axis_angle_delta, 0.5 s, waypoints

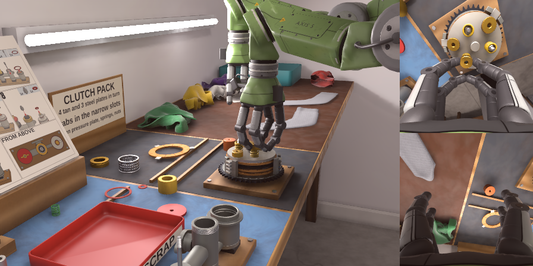R 455 -338 141, 1 0 -100, -12 99 0, 126, tips 18 -74 147, 18 74 147, -18 74 147, -18 -74 147. L 346 -19 102, 0 0 -100, -59 -81 0, 18, tips 18 16 147, 18 -17 147, -18 -6 143, -18 6 143. Base. Camera 247 833 391, 25 -92 -29, -96 -26 -1

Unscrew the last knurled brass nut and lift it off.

right position: 0.0 0.0 0.0; rotation: 0.14 0.54 -0.83 0.9
left position: -0.1 -0.1 0.0; rotation: 0.02 0.02 1.00 5.2; gripper: 2.1; thumb: 0.0 0.2 0.0; index: 0.0 -0.1 0.0; middle: 0.0 -0.1 0.0; ring: 0.0 0.1 0.0
base: 0.0 0.0 0.0
